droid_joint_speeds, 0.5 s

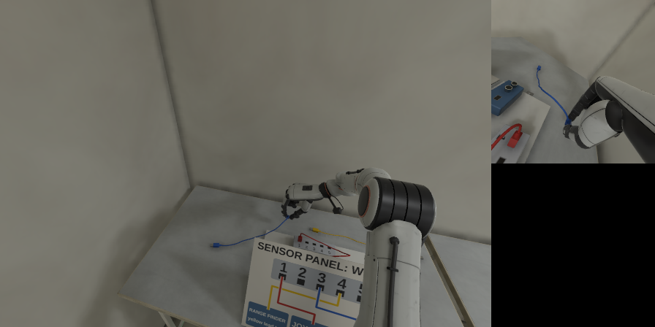R joints 5 47 81 -100 -81 85, 677 134 89, -3 25 -97, 11 96 24, 2, tips 22 49 176, 23 81 178, 9 64 89, -14 61 80, -31 59 72. Torso joints 532. Base. Camera 28 177 815, 79 19 -58, 24 -97 0

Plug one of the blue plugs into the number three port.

[0.19, 0.16, -0.36, -0.23, -0.86, 1.02, 1.00, 0.000, 0.000, 0.000, 0.000, 0.000, 0.000, 0.000, 0.000, 0.000, 0.000, 0.000, 0.000, 0.000, 0.000, 0.000, 0.000, 0.000, 0.000, 0.000]
